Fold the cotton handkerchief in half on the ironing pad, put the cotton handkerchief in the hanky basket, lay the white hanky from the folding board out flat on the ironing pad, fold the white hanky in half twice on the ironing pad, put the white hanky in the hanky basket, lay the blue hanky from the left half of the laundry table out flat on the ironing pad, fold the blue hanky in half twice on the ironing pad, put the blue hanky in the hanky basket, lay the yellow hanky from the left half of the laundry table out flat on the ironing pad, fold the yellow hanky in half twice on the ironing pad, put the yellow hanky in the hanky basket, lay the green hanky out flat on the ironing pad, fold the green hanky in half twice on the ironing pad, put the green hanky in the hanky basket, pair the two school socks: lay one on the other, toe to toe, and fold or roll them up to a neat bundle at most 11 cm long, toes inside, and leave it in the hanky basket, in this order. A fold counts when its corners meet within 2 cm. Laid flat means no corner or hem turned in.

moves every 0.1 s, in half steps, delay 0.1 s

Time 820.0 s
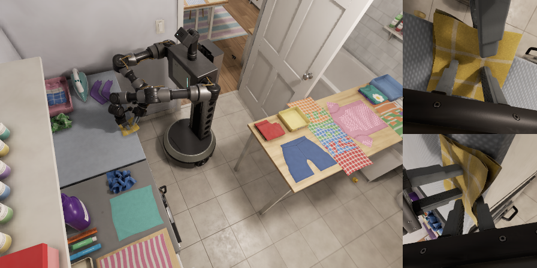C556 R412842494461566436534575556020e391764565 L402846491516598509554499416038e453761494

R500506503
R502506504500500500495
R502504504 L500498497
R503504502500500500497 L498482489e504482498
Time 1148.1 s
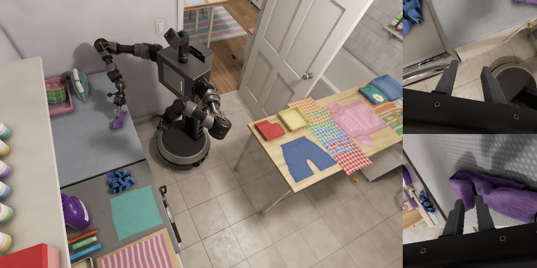C556 R384835507493567426506574567019e352766607 L461792449450587500514509599038e550738422

R499486493516494503505
R498478490525490503500
R497476488531490504500
R495474487536488504500
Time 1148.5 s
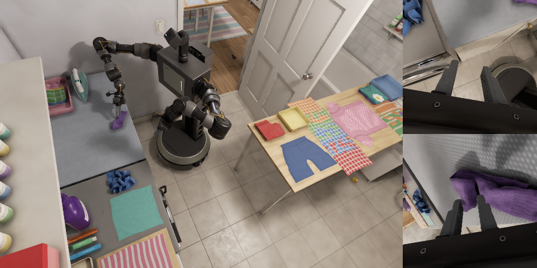C556 R384832506495574432502568574024e352759601 L461792449450587500514509599038e550738422

R496478485536488504505e524422423
R497484483536488504500
R497490479535488506500
R499496475538488505500
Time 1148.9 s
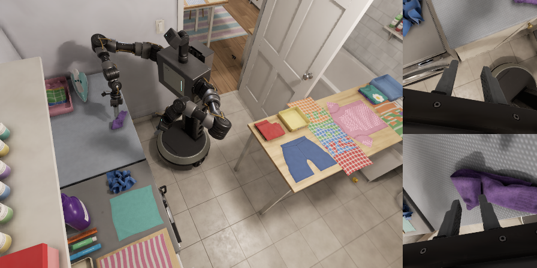C556 R383828503498588452494548588029e356743586 L461792449450587500514509599038e550738422

R501500474536488504500
R501500474536486504500
R501500476535486506500
R501498476535488506500
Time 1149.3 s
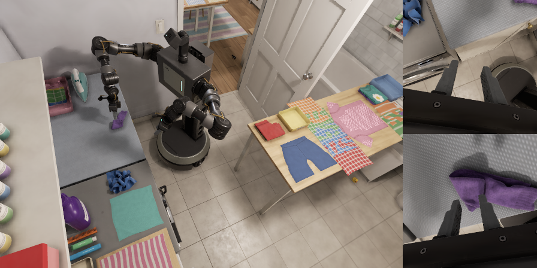C556 R383828498499597476485524596029e364737568 L461792449450587500514509599038e550738422

R501500476535488506507
R500506473535488506500
R501514471533488505500
R501526471531490504500
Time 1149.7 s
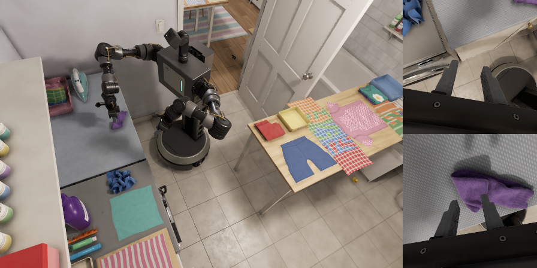C556 R383828492496600503474496597036e380735543 L461792449450587500514509599038e550738422

R500536473527490504500
R500546482516494503500
R499552493508496502500
R497550501
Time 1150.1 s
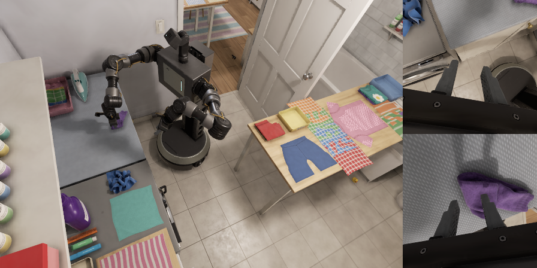C556 R383836487494598519469480593036e391744530 L461792449450587500514509599038e550738422

R499544502
R499534502
R499524502
hold
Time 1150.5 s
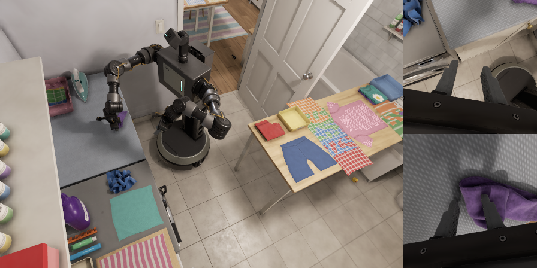C556 R383844487494598520469479593036e391748529 L461792449450587500514509599038e550738422

R499504502500500500495
R499500502
R500500504500500500495
R497500505500500500495
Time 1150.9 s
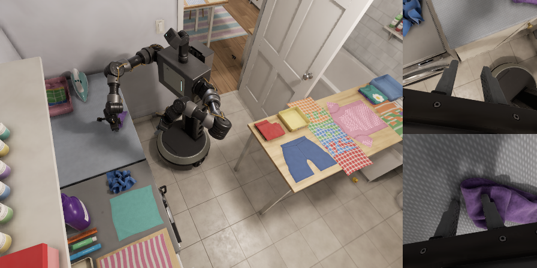C556 R383845488493598520469479593032e391749529 L461792449450587500514509599038e550738422

R497500505
R497500505498500499495
R499500506
R497500505500500500495
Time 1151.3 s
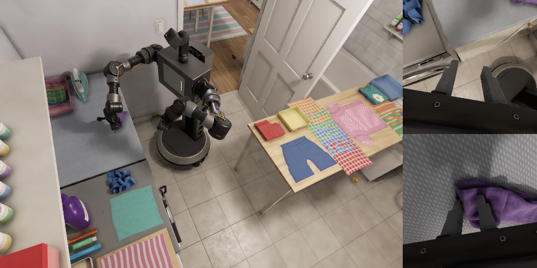C556 R382845489494598520469479593023e389749530 L461792449450587500514509599038e550738422

R498500504
R498500504500500500495
R497500505
R498500504500500500496
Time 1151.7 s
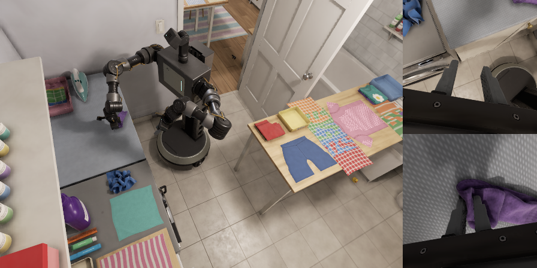C556 R382845490494598520469479593013e388748531 L461792449450587500514509599038e550738422

hold
R500500500500500500497
hold
hold
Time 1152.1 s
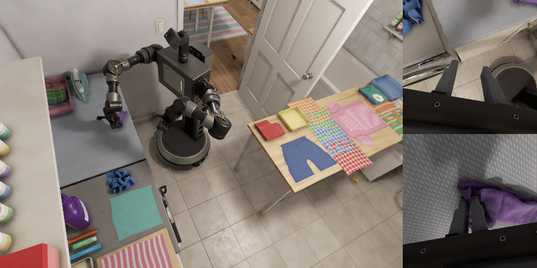C556 R382845490494598520469479593006e388748531 L461792449450587500514509599038e550738422

hold
R500502500500500500497
hold
R502502501500500500504
hold
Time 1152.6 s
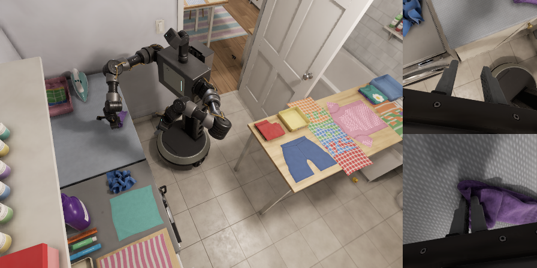C556 R382845490494598520469479593006e388748531 L461792449450587500514509599038e550738422

hold
hold
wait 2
R499496502496504505500e497488505
R499490502493508510500
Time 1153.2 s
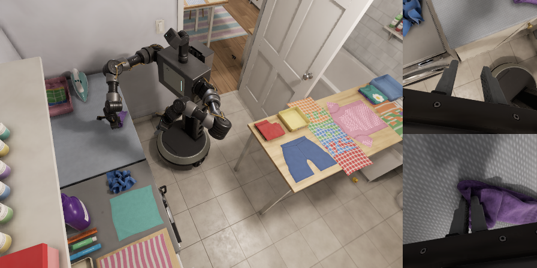C556 R382845490493598520469479593006e388747532 L461792449450587500514509599038e550738422

R499484502491514514500
R501480503489516517500
R499478506487518518500
R500478509485518517500
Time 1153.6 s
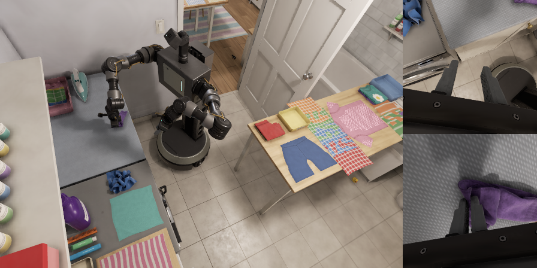C556 R382842490486598515478482596006e387744534 L461792449450587500514509599038e550738422

R500478513485518517500
R501478516487518518500
R503478517485518517500
R503478517483516516500
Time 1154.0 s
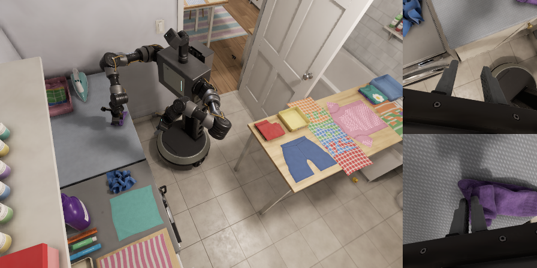C556 R382837493473596507494492599006e384738539 L461792449450587500514509599038e550738422

R504480520481514515500
R505484522480514515500
R507486523478514514500
R507488523477512511500
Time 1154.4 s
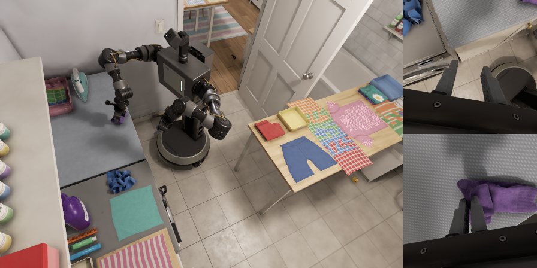C556 R383834497464593498504503600006e382736541 L461792449450587500514509599038e550738422

R507490526477510507500
R507494528474510503500
R504498529474506499500
R503502526474502494500e466498542
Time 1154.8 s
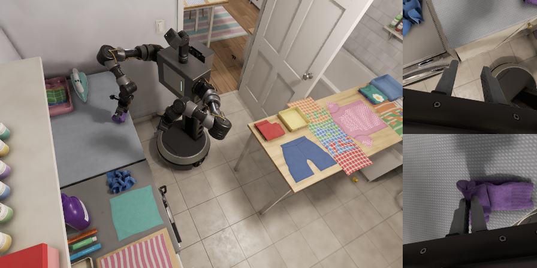C556 R385832502458589483512524597006e378734548 L461792449450587500514509599038e550738422

R505502527473502491500
R507502528473502491500
R507504528474500490500
R507506528474500490500
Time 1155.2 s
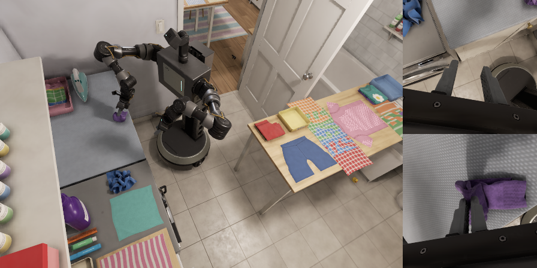C556 R385832507462587469514539591006e372734555 L461792449450587500514509599038e550738422

R505510527475500488500
R505512527478500485500
R506514525479500483500
R507516526482500482500
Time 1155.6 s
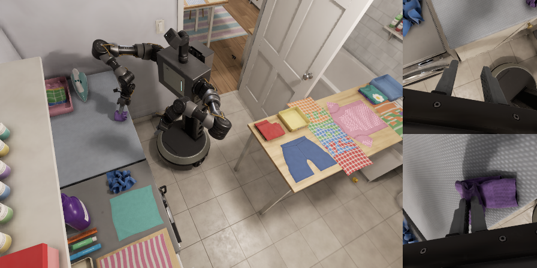C556 R387834513469583454518552583006e363740568 L461792449450587500514509599038e550738422

R506516525486500484500
R504516520491498487500
R505512513494498488500
R502508510497498492500
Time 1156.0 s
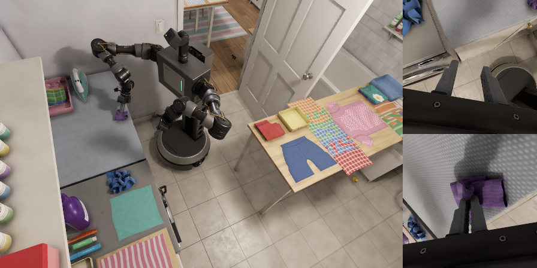C556 R388837518478581446524558578006e355751584 L461792449450587500514509599038e550738422

R502504505497500496500
hold
hold
hold
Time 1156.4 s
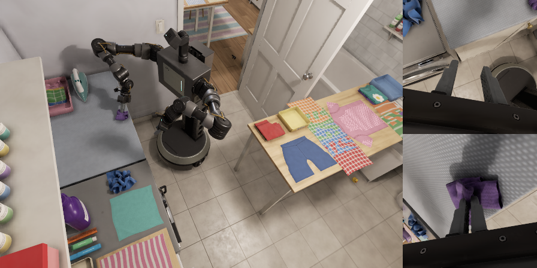C556 R388838519481581444525559577006e354754590 L461792449450587500514509599038e550738422

hold
hold
R500500504501498498500
R500502509504498497500
R499502515505496498500
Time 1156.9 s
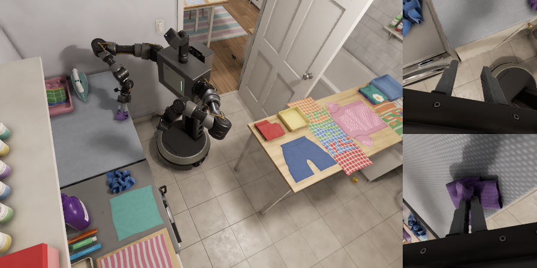C556 R388838519482581444525559577006e354754590 L461792449450587500514509599038e550738422

R498502517507496499500
R498504517507496499500
R498504517505496498500
R499506515505496498500
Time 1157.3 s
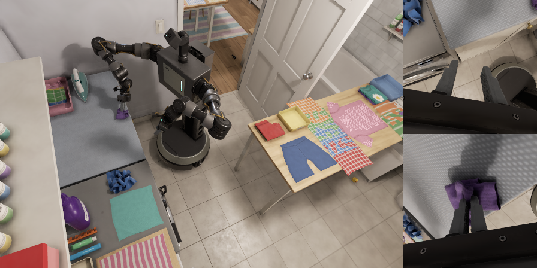C556 R388839522484584447524555580006e353754593 L461792449450587500514509599038e550738422

R500506513505498498500
R499506511
R500502509
R500502504
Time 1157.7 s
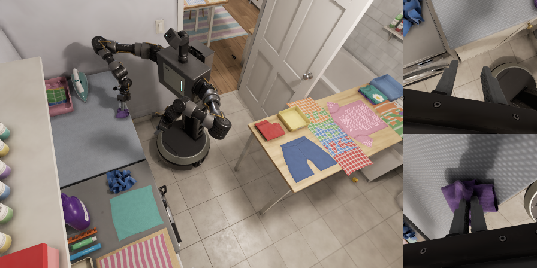C556 R388840525486585450523552582006e353754595 L461792449450587500514509599038e550738422

hold
hold
hold
R496498498500494500500
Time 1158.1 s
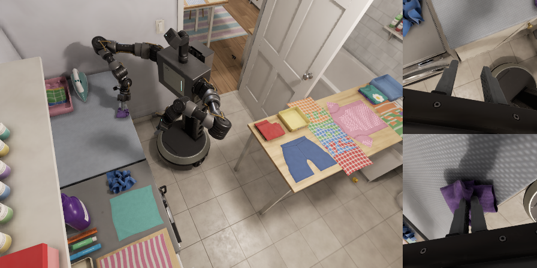C556 R388840526486585450523552582006e353755596 L461792449450587500514509599038e550738422

R493498497500490500500
R489498495500484500500
R487498494500482500500e498506537
R486498493500480500500e499504539
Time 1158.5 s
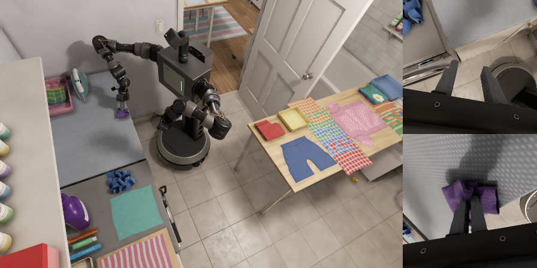C556 R386840525490586449516552584006e353756600 L461792449450587500514509599038e550738422

R486498493500478500500
R486498491500478500500
R484498492500478500500
R483500494500476500500
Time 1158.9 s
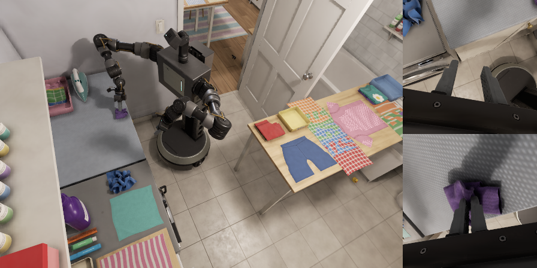C556 R383839523499586449501551586006e353758608 L461792449450587500514509599038e550738422

R485500495498476499500
R487500496498476499500
R485500495500478500500
R487498496500478500500
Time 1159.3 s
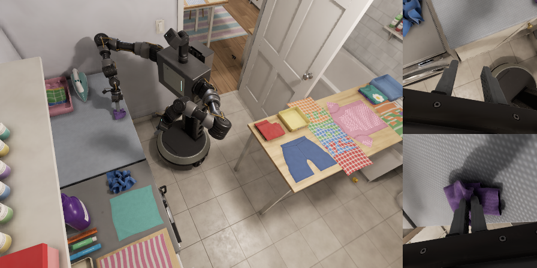C556 R380840522507586449488552585006e353759611 L461792449450587500514509599038e550738422

R488498497500480500500
R490500497500486500500
R492500498500490500500
hold
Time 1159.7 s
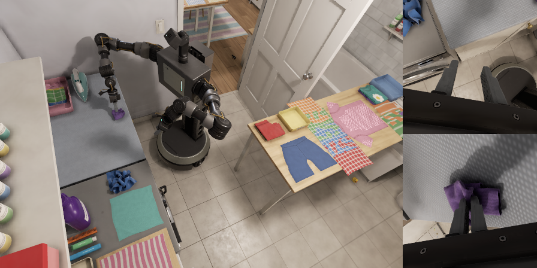C556 R378839521513586450478552583006e353759612 L461792449450587500514509599038e550738422

R500500500
hold
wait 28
R501498498500500500514
R502496496
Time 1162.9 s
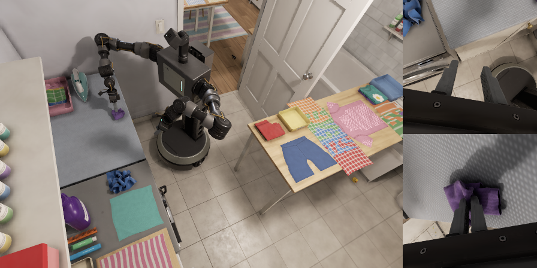C556 R377839521514586450477552582006e353759612 L461792449450587500514509599038e550738422

R501494498
R498492504
R497488512
R495484515
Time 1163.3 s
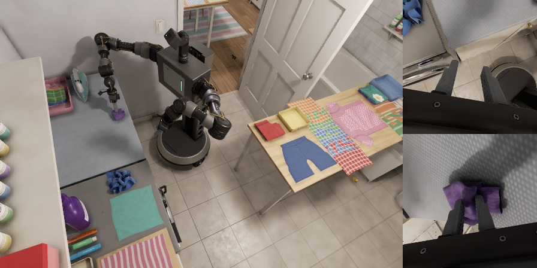C556 R377838521514586450477552583020e353759612 L461792449450587500514509599038e550738422

R495480515
R497476514e504480515
R497472510
R499472506
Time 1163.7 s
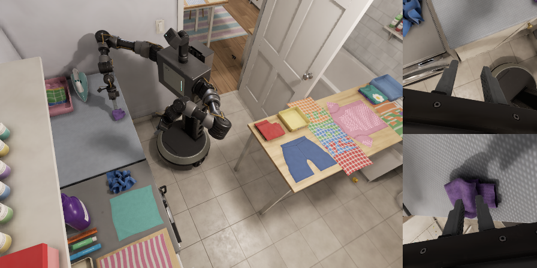C556 R376833525514586450477552582020e354755617 L461792449450587500514509599038e550737422

R498482504
R499492502
hold
hold
R504498497505498503511
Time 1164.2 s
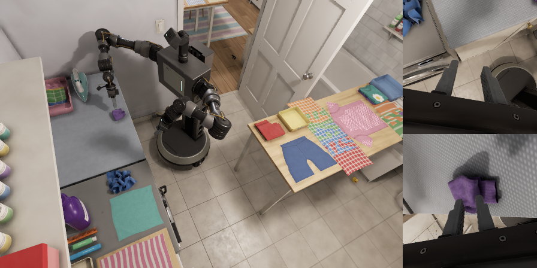C556 R376831525514586450477552582020e354754618 L461792449450587500514509599038e550737422

R504494495513496506530
R506490492519494507500
R506490492522492509532
R509488491524492510500
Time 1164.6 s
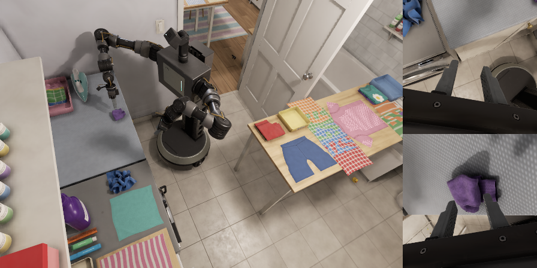C556 R377830524512589457474545585050e354750612 L461792449450587500514509599038e550737422

R508488493524492510523
R506490492524492510500
R508494493526492510518
R508502488528490511500
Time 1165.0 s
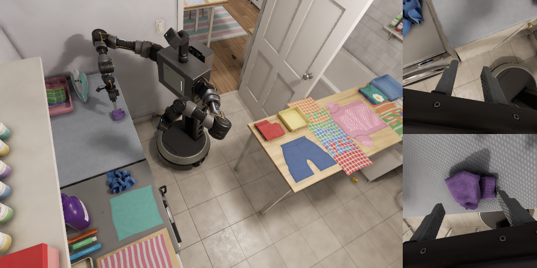C556 R378827523508597476465526590094e356741593 L461792449450587500514509599038e550737422

R509512486530490512510
R509522486528490511500
R507530490524492510500e529492416
R503538495513496504500
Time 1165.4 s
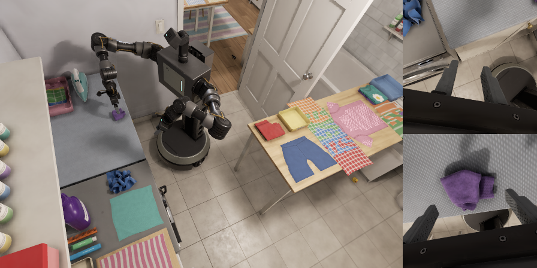C556 R380830520501600496458504591110e361738574 L461792449450587500514509599038e550737422

R501542498
R499544502500500500500
R499546502
R500542500
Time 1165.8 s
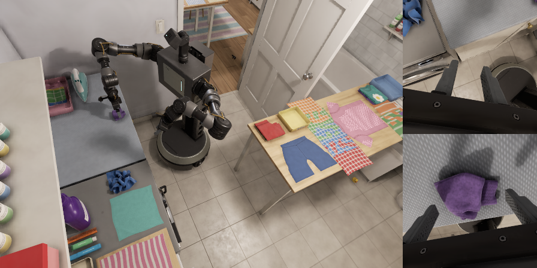C556 R380839520500600500457500590110e361743570 L461792449450587500514509599038e550738422

R502536501
R500526500
R500520500
R500510500
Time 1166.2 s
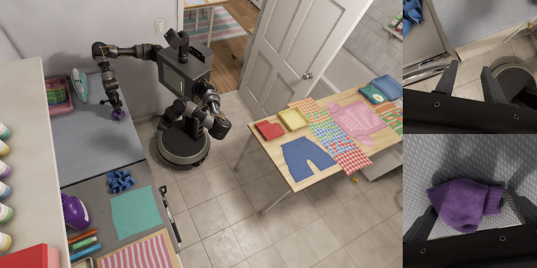C556 R380846520500600500457500590110e360748569 L461792449450587500514509599038e550738422

hold
hold
R501500498500500500495
R502500496
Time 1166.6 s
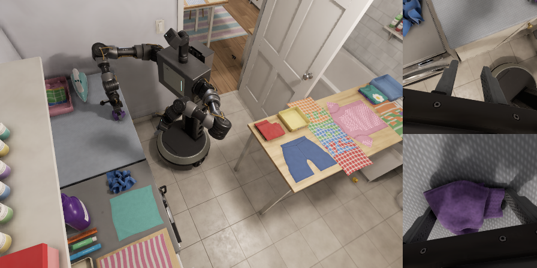C556 R380847519500600500457500590110e360748569 L461792449450587500514509599038e550738422

R503500495500500500495
R503500495
R503500495500500500495
R503500495
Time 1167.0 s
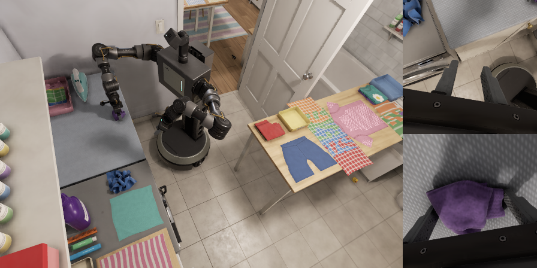C556 R381847518500600500457500590105e361748568 L461792449450587500514509599038e550738422

R503500495500500500495
R503500495500500500495
R503498495
R503498495500500500495
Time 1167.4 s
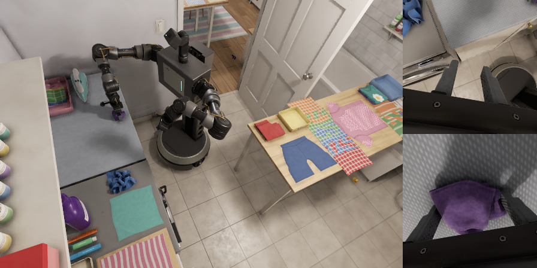C556 R381847517500600500457500590095e361748567 L461792449450587500514509599038e550738422

R503500495
R503500495500500500495
R503500495
R502500496500500500495
